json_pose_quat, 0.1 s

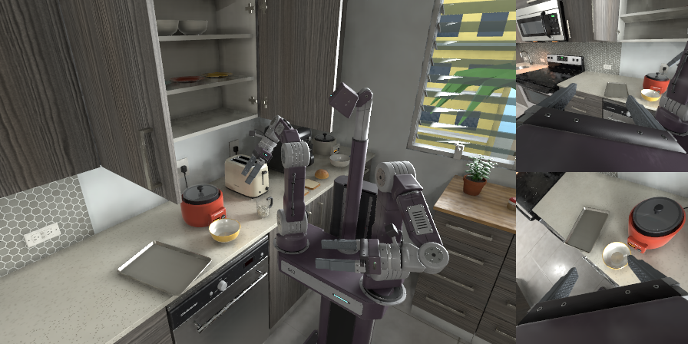R 48 -438 1238, 52 -27 -81, -61 -78 -13, 110. L 291 81 1252, 41 -90 -15, -90 -37 -22, 110. Camera 899 398 1802, -68 -61 -41, -66 75 -2
{"right": {"position": [0.048, -0.438, 1.238], "rotation": [0.040, 0.892, -0.328, 0.308], "gripper": 0.110}, "left": {"position": [0.291, 0.081, 1.252], "rotation": [0.287, 0.588, -0.481, 0.583], "gripper": 0.110}}

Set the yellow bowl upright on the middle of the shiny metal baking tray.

{"right": {"position": [0.047, -0.438, 1.217]}, "left": {"position": [0.292, 0.081, 1.230], "rotation": [0.288, 0.589, -0.481, 0.583]}}
